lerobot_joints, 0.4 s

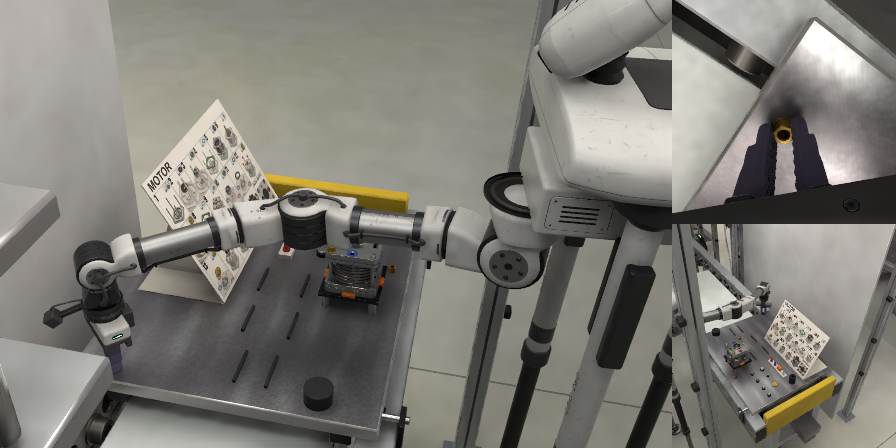R joints 16 87 -95 44 -88 84 -13, 928 74 17, 0 0 -100, 66 -75 0, 14. Torso joints 684. Base. Camera 451 971 965, 7 -83 -56, -99 -11 3
{"j1.pos": 15.9, "j2.pos": 86.9, "j3.pos": -95.4, "j4.pos": 44.2, "j5.pos": -88.4, "j6.pos": 83.9, "j7.pos": -13.3, "grip.pos": 13, "t1.pos": 683.6, "forward.pos": 0.0, "left.pos": 0.0, "turn_left.pos": 0.0}

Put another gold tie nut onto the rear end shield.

{"j1.pos": 23.8, "j2.pos": 91.2, "j3.pos": -94.0, "j4.pos": 56.8, "j5.pos": -87.0, "j6.pos": 87.2, "j7.pos": -16.8, "grip.pos": 0, "t1.pos": 683.6, "forward.pos": 0.1, "left.pos": 0.0, "turn_left.pos": 0.0}
